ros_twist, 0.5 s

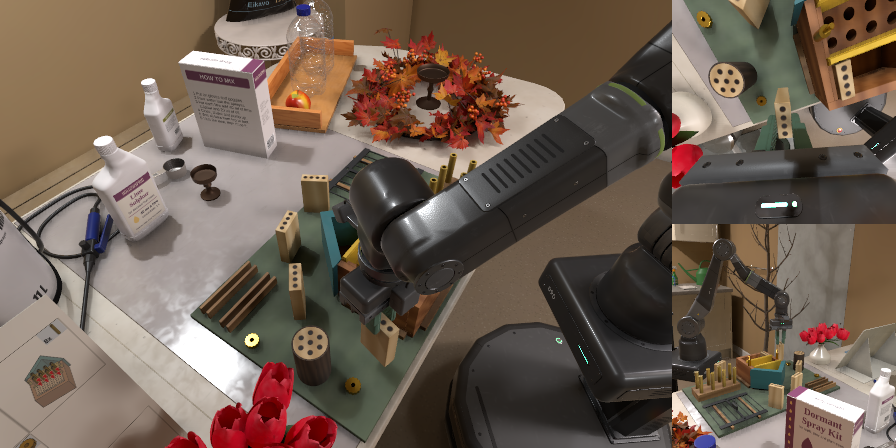R 537 57 156, 0 0 -100, -81 -58 0, 20. Camera 610 354 671, -3 -69 -73, -100 7 -2

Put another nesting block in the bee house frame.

twist: {linear: {x: 0.001, y: 0.000, z: 0.044}, angular: {x: 0.00, y: 0.00, z: 0.00}}
gripper: {position: 0.000}
